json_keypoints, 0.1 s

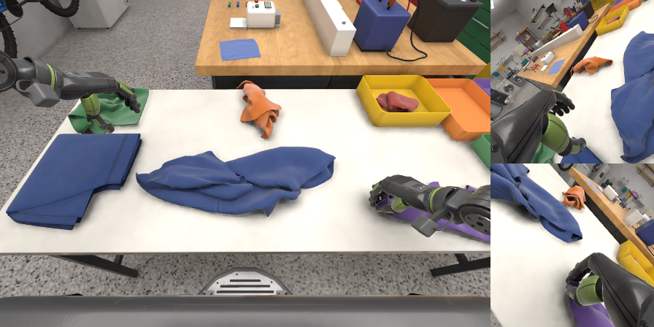R 315 -352 28, 0 -1 -100, 94 34 0, 0, tips 16 42 123, 21 57 125, 5 58 125, -12 54 122, -28 56 109. L 468 294 198, 8 -6 -100, -82 57 -10, 60, tips 15 -9 124, 21 -84 125, 4 -84 125, -13 -85 122, -27 -86 110. Base. Head 0 55. Camera 92 0 541, 57 0 -82, 0 -100 0
{"right": {"points": [314.7, -351.2, 148.3, 305.0, -355.3, 28.4, 324.1, -348.4, 28.3], "thumb": [15.9, 42.3, 122.7], "index": [21.2, 56.9, 125.0], "middle": [4.6, 58.2, 125.0], "ring": [-12.4, 53.7, 121.6], "little": [-27.7, 55.8, 109.2]}, "left": {"points": [458.3, 300.3, 317.7, 435.2, 316.1, 194.4, 500.2, 270.9, 202.1], "thumb": [15.0, -9.3, 124.2], "index": [21.2, -83.9, 125.3], "middle": [3.9, -83.9, 125.4], "ring": [-12.6, -84.7, 121.8], "little": [-27.5, -86.4, 109.5]}, "base": [0.0, 0.0, 0.000], "head": [-0.001, 0.960]}

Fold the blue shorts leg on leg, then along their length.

{"right": {"points": [316.0, -349.4, 158.7, 297.5, -356.7, 38.8, 334.0, -343.5, 38.6], "thumb": [14.9, 24.6, 123.7], "index": [21.1, 68.4, 124.9], "middle": [4.0, 68.5, 124.9], "ring": [-12.4, 67.1, 121.6], "little": [-28.3, 69.3, 109.3]}, "left": {"points": [458.3, 300.3, 317.6, 435.0, 316.3, 194.3, 500.6, 270.7, 202.1], "thumb": [15.1, -8.7, 124.5], "index": [21.2, -83.7, 125.2], "middle": [3.9, -84.1, 125.5], "ring": [-12.6, -84.8, 121.8], "little": [-27.5, -86.7, 109.5]}}
